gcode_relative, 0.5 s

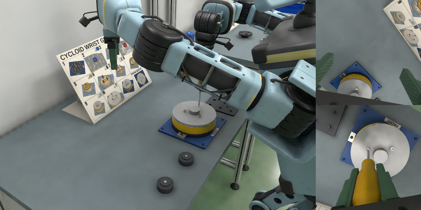R 389 -18 201, 1 0 -100, -64 77 -1, 27. L 618 188 302, 0 0 -100, 60 -80 0, 110. Base. Camera 12 855 688, 46 -70 -54, -84 -54 0

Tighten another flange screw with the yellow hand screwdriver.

T1 G91 G1 X0.0 Y-0.1 Z1.2 A0.0 B0.0 C9.2 S0.3
